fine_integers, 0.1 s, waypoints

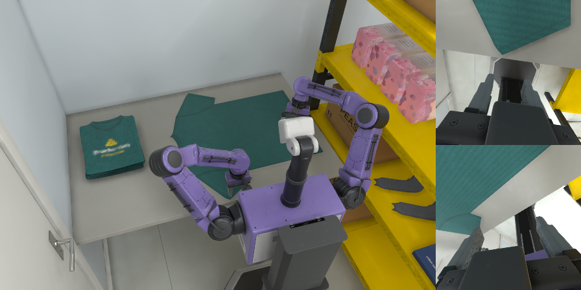R 464 -197 214, -25 18 -95, -46 -89 -5, 94. L 290 110 97, 0 0 -100, 0 -100 0, 50. Base. Camera -579 419 1423, 64 -17 -75, -25 -97 0
46361,-19724,21435,-29077,6971,4343,9400,28985,11012,9711,31371,78,51,4993,0,0,0

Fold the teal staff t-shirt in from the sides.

48614,-27256,13067,-28813,8951,3099,9400,28975,10938,9767,31425,-5,10,4993,-1,0,-1
